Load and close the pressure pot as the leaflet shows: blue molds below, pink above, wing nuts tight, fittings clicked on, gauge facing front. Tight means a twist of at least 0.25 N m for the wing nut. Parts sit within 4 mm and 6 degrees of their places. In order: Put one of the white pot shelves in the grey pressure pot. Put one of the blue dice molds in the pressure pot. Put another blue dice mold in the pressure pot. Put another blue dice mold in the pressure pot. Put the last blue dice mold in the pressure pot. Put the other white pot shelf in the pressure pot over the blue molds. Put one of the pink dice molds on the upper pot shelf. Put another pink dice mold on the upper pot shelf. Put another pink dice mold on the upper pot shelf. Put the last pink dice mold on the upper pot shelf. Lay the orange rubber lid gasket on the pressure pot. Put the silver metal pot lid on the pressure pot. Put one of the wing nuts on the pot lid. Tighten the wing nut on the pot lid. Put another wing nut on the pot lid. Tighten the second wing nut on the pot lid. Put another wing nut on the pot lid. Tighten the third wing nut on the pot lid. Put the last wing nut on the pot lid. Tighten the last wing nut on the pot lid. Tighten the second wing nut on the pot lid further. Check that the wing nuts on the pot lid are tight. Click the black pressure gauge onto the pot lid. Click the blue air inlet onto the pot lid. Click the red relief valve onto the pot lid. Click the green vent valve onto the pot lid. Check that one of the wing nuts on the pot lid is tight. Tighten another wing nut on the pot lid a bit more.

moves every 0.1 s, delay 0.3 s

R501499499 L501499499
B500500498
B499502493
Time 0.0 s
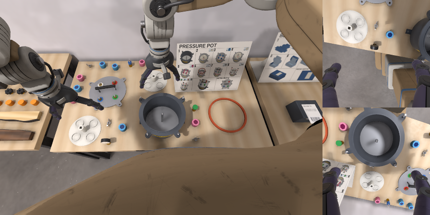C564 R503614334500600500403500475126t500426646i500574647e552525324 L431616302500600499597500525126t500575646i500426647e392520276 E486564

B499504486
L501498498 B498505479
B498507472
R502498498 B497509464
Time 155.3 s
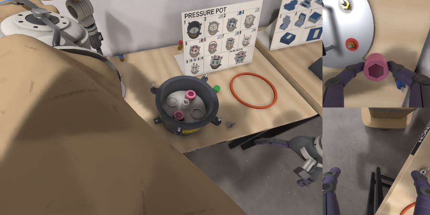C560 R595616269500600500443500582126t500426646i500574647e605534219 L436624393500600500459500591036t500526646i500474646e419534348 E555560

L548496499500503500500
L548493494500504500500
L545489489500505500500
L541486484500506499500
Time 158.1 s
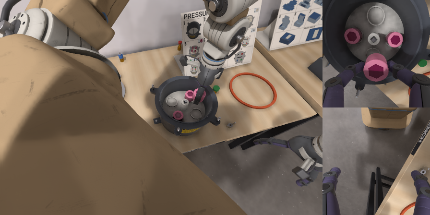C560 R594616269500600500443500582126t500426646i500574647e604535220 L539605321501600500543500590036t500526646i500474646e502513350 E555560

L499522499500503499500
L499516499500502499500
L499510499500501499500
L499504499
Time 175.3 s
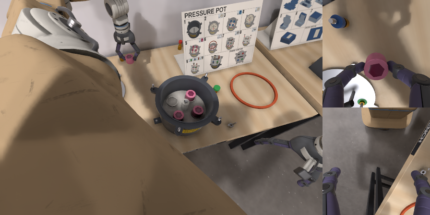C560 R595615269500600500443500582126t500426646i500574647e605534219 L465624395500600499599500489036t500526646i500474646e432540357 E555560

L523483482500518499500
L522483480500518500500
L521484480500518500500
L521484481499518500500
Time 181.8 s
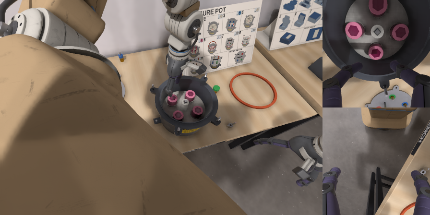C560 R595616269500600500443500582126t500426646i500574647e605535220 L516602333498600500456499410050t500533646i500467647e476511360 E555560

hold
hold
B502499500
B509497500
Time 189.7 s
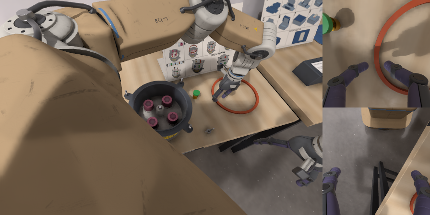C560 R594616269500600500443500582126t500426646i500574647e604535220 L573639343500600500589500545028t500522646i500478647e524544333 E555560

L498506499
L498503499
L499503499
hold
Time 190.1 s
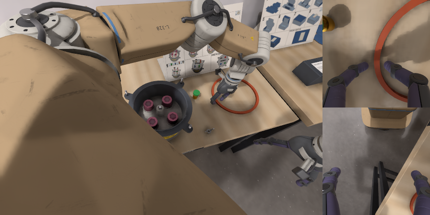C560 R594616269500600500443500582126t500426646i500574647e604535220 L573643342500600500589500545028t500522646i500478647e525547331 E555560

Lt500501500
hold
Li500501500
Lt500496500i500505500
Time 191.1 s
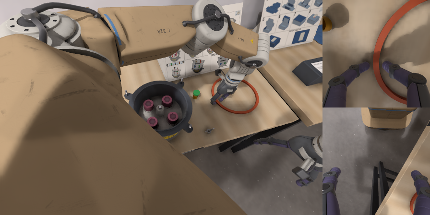C560 R594616269500600500443500582126t500426646i500574647e604535220 L573644343500600500589500545022t500519646i500481646e526548330 E555560

Lt500495500i500504500
Lt500495500i500504500
Lt500495500i500505500
L496502498t500495500i500499500
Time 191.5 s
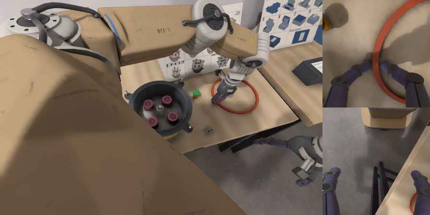C560 R594616269500600500443500582126t500426646i500574647e604535220 L574644343501600500589499545013t500515646i500485646e525548331 E555560

Lt500495500i500499500
L496502498t500494497i500510496
L495502498499500501500t500483491i500528486
Lt500474483i500541473
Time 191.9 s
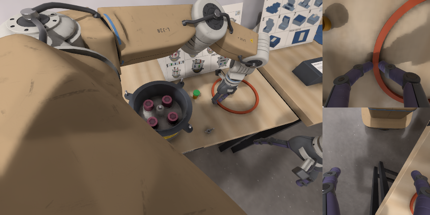C560 R594616269500600500443500582126t500426646i500574647e604535220 L574644343501600500589499545008t500511647i500486647e526548331 E555560

Lt500471481i500543469
L496500498i500541470
L496498498t500474483i500539473
L497496498t500480487i500533478
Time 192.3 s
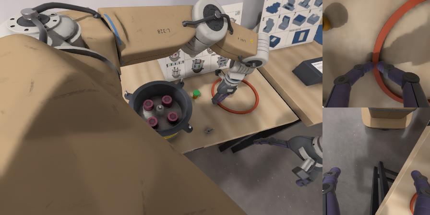C560 R594616269500600500443500582126t500426646i500574647e604535220 L573644343501600499589500545002t500508645i500490645e526548330 E555560

L497493498t500479487i500533477
L497490498t500478486i500534476
L497490498t500477485i500535475
L497490499i500536474
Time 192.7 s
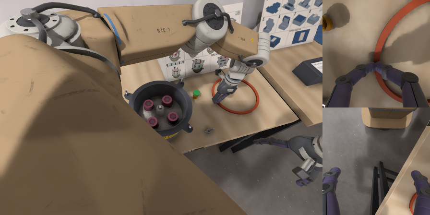C560 R594616269500600500443500582126t500426646i500574647e604535220 L573643343500600499589500545000t500504643i500494644e525547331 E555560

L498490499t500476484
L498491498
hold
L498496499
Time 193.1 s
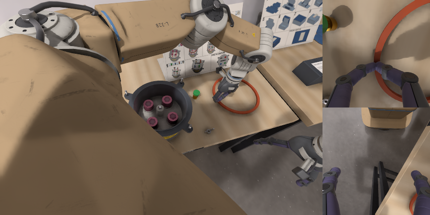C560 R594616269500600500443500582126t500426646i500574647e604535220 L573640342500600499589500545000t500505643i500494644e525545333 E555560

hold
L498498499
L498498499
L498495498
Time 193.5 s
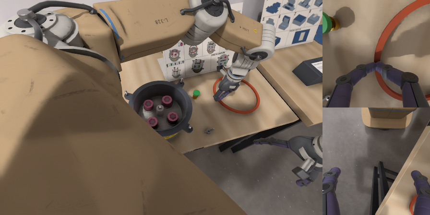C560 R594616269500600500443500582126t500426646i500574647e604535220 L573638342500600499589500545000t500505643i500494644e524543333 E555560

L498491498
L498489499
L498489499
L498489499
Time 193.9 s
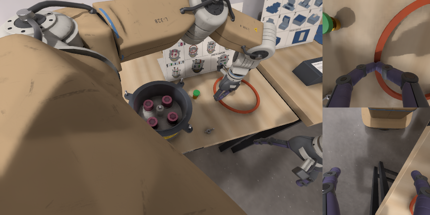C560 R594616269500600500443500582126t500426646i500574647e604535220 L573637342500600499589500545000t500505643i500494643e524542334 E555560

L498489499
L498490499
L498491498
hold
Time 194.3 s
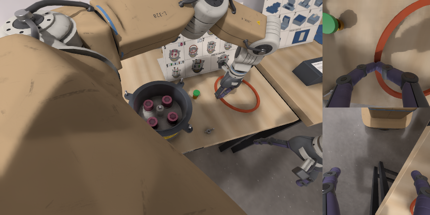C560 R594616269500600500443500582126t500426646i500574647e604535220 L573633342500600499589500545000t500505644i500495643e523540335 E555560

L498497499
hold
Lt500501501i500499501
L498499499t500490495i500516493
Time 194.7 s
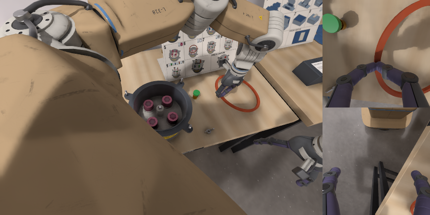C560 R594616269500600500443500582126t500426646i500574647e604535220 L573631342500600499589500545000t500506644i500495643e523538336 E555560

L499504499t500479487i500530480
L499509499t500474482i500538471
L499513499t500500502i500500502
L498515498
L498515498i500501502
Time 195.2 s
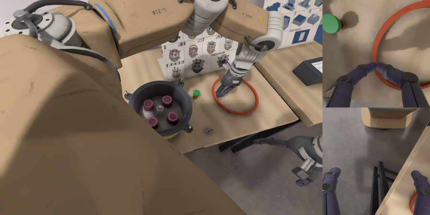C560 R594616269500600500443500582126t500426646i500574647e604535220 L573632343500600499589500545000t500505644i500495644e524540335 E555560

L498514499t500492496i500512494
L498511499t500480488i500530481
L498507498t500470479i500542467
L498505499i500541467
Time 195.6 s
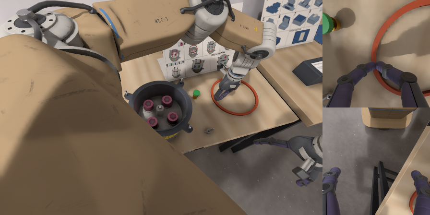C560 R594616269500600500443500582126t500426646i500574647e604535220 L573638342500600499589501545000t500507646i500493647e524544333 E555560

L498504499
Li500541468
hold
hold
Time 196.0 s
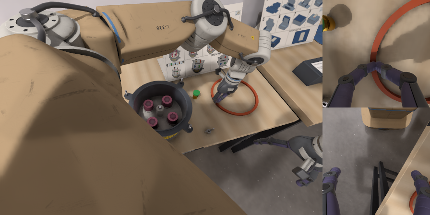C560 R594616269500600500443500582126t500426646i500574647e604535220 L573643342500600499589500545000t500504644i500495645e525547331 E555560

Lt500475484i500537473
Lt500490493i500519488
Lt500509500i500495499
Lt500516501i500485501
Lt500514502
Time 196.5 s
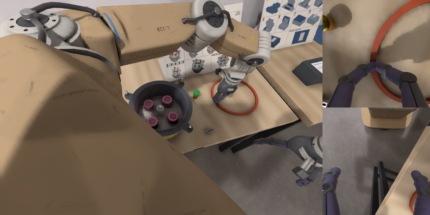C560 R595616269500600500443500582126t500426646i500574647e604535220 L573643343500600499589500545000t500505645i500495645e526547331 E555560

Li500484504
Li500484505
Li500484505
Li500483505
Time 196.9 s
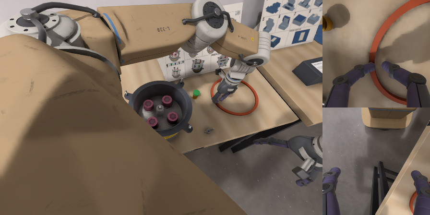C560 R594616269500600500443500582126t500426646i500574647e604535220 L573643343500600499589500545013t500519646i500490643e525548331 E555560

Li500483505
Li500482505
Li500482505
Li500481505
L495500497i500482505
L497493499i500504499
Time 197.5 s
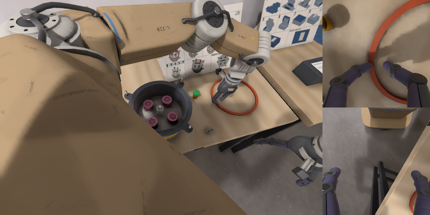C560 R594616269500600500443500582126t500426646i500574647e604535220 L573643343501600500589500545020t500521646i500484644e525547331 E555560

L498489499i500511498
L497488499i500512498
L497490499
Li500503499
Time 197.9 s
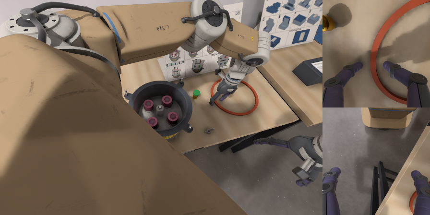C560 R594616269500600500443500582126t500426646i500574647e604535220 L573642342500600499589500545036t500521646i500468649e525547332 E555560

hold
hold
Lt500503501i500498501
Lt500515504i500485504
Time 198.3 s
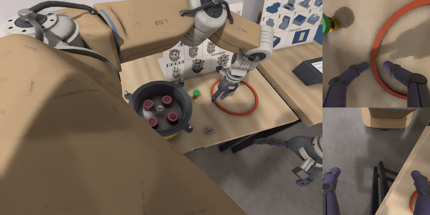C560 R594616269500600500443500582126t500426646i500574647e604535220 L573639343500600499589500545024t500521646i500480647e524544333 E555560

Lt500533505i500465504
Lt500541501i500454500
Lt500536497i500460496
Lt500523495
Lt500513496
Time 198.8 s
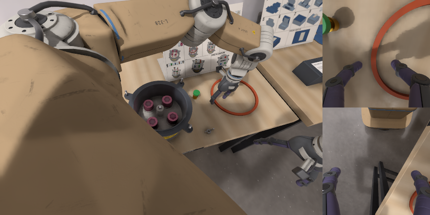C560 R594616269500600500443500582126t500426646i500574647e604535220 L572639343500600499589500545085t500551651i500450652e524544333 E555560

hold
Lt500502499
Lt500487500i500512500
hold
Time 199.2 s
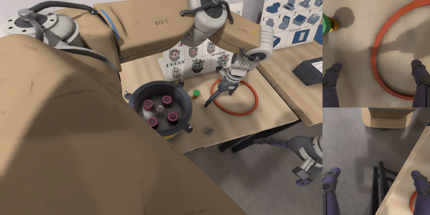C560 R594616269500600500443500582126t500426646i500574647e604535220 L572639342500600499589500545126t500575646i500426647e524544333 E555560

Lt500488499i500510499
Lt500493499i500509499
Lt500494500i500510500
Lt500494500i500512500
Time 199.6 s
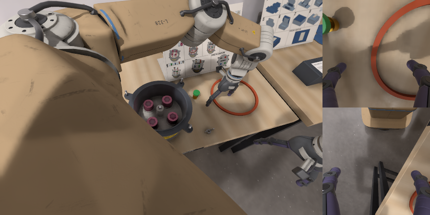C560 R594616269500600500443500582126t500426646i500574647e604535220 L572639342500600499589500545108t500562646i500438647e524544333 E555560

Lt500494500i500512500
Lt500493500i500511496
Lt500493500i500512491
Lt500492500i500514484
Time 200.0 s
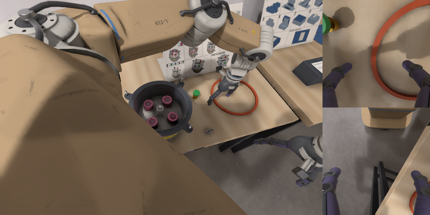C560 R594616269500600500443500582126t500426646i500574647e604535220 L572639342500600499589500545087t500554646i500451647e524544333 E555560

Lt500492497i500512487
Lt500492494i500510493
Lt500492491i500510498
Lt500488487i500510499
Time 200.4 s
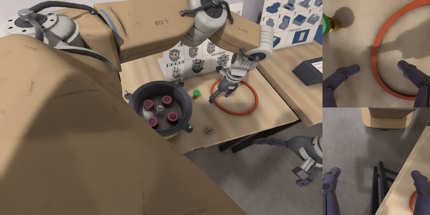C560 R594616269500600500443500582126t500426646i500574647e604535220 L572639342500600499589500545060t500545645i500468633e524544333 E555560

Lt500489490i500505500
Lt500492494i500505500
Lt500495498
Lt500495500i500502500
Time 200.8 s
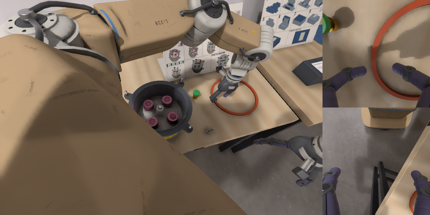C560 R594616269500600500443500582126t500426646i500574647e604535220 L572639342500600499589500545036t500531632i500478631e524544333 E555560

Lt500495500
Lt500496499i500502499
Lt500494498i500507497
Lt500499499i500503499
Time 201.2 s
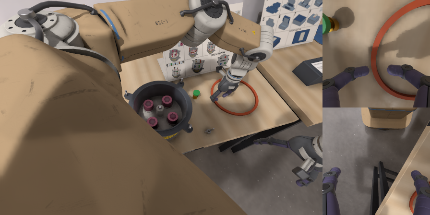C560 R594616269500600500443500582126t500426646i500574647e604535220 L572639342500600499589500545027t500524630i500481631e524544333 E555560

Lt500496498i500507497
Lt500499501i500496502
hold
hold
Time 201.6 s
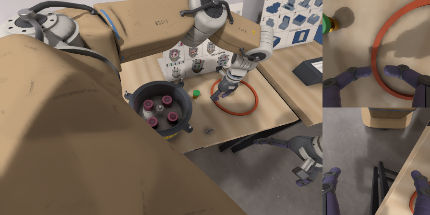C560 R594616269500600500443500582126t500426646i500574647e604535220 L572639342500600499589500545018t500521629i500486629e524544333 E555560

L498502497
L497506496i500499500
L497508495
L497507495
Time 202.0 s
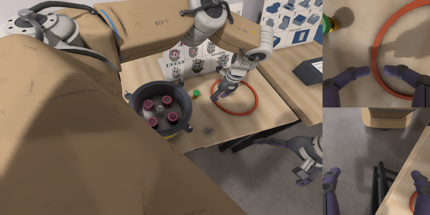C560 R594616269500600500443500582126t500426646i500574647e604535220 L572640342500600499589500545021t500519630i500482631e524545333 E555560

L496507496
L496506496
L497504497
L498500498
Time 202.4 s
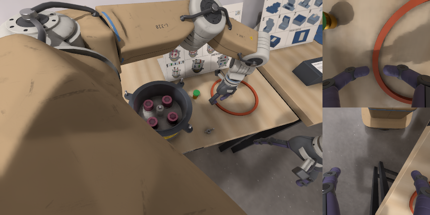C560 R594616269500600500443500582126t500426646i500574647e604535220 L572644341500600499589500545022t500519630i500481631e524547333 E555560

hold
hold
hold
hold
L498500499
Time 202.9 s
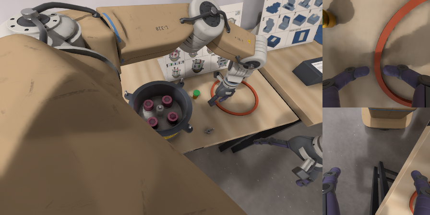C560 R594616269500600500443500582126t500426646i500574647e604535220 L571645340500600499589500545022t500519630i500481631e524548332 E555560

L498503499
L498504499
L498504499
L498504499
L498503499501500499500
L498501499
